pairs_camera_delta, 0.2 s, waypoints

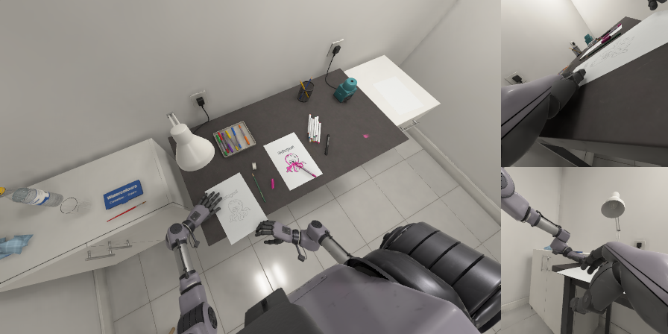R 55 332 783, -79 38 48, -58 -73 -38, 58, tips 15 11 124, 24 83 125, 5 83 125, -14 84 122, -36 84 109. L -211 236 887, 20 7 98, -53 85 5, 29, tips 56 -104 75, 30 -143 97, 5 -154 102, -20 -144 98, -44 -122 85. Base. Camera 1615, 0 -36 -93

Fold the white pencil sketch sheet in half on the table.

R: position x=-16 y=-15 z=+10 rotation rx=+0.0 ry=+0.3 rz=+0.8 grip=+1 thumb thumb_x=+0 thumb_y=-1 thumb_z=+0 index index_x=+0 index_y=+0 index_z=+0 middle middle_x=+0 middle_y=+0 middle_z=+0 ring ring_x=+0 ring_y=+0 ring_z=+0 little little_x=+0 little_y=+0 little_z=+0 | L: position x=+1 y=+6 z=+4 rotation rx=-1.6 ry=-0.7 rz=+0.7 grip=-15 thumb thumb_x=+0 thumb_y=+0 thumb_z=+0 index index_x=+0 index_y=+3 index_z=+3 middle middle_x=+0 middle_y=+8 middle_z=+8 ring ring_x=+0 ring_y=+2 ring_z=+3 little little_x=+0 little_y=+1 little_z=+1 | base forward=+0 left=+0 turn_left=+0.0
